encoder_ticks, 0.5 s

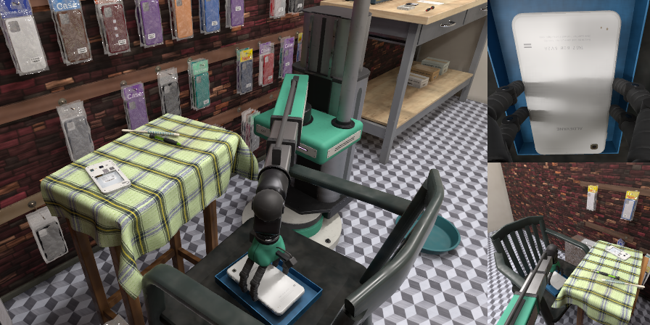R joints -34 110 110 0 -90 34, 633 390 463, 0 1 -100, 100 0 0, 102, tips 18 -59 147, 18 59 147, -18 59 147, -18 -59 147. Torso joints 379. Camera 1144 822 1246, -60 -60 -53, -71 71 0
1665,110,110,2051,1026,2431,102,18,-59,147,18,59,147,-18,59,147,-18,-59,147,379

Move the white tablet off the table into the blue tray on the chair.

1665,110,110,2051,1026,2431,88,18,-43,148,18,35,148,-18,34,148,-18,-35,147,367
